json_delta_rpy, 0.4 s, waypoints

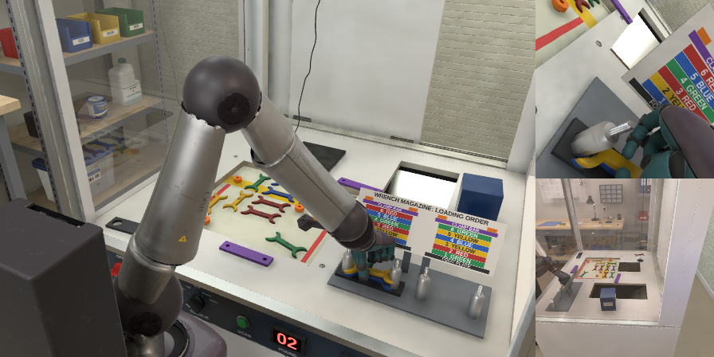R 458 -259 28, 4 -20 -98, 100 -4 5, 3, tips 17 33 107, 19 58 108, 7 45 63, -10 43 56, -22 42 51. Base. Camera -337 -417 693, 78 40 -49, 46 -89 1

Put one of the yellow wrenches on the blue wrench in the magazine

{"arm": {"position": {"x": 0.2, "y": 0.2, "z": -6.0}, "rotation": {"roll": 0.0, "pitch": -0.1, "yaw": 0.1}, "grip": 0.01, "thumb": {"thumb_x": 0.7, "thumb_y": 0.0, "thumb_z": -0.1}, "index": {"index_x": 0.7, "index_y": 0.1, "index_z": -0.2}, "middle": {"middle_x": 0.0, "middle_y": 0.1, "middle_z": 0.0}, "ring": {"ring_x": -0.5, "ring_y": -0.2, "ring_z": 0.2}, "little": {"little_x": 0.5, "little_y": -0.4, "little_z": 0.2}}}
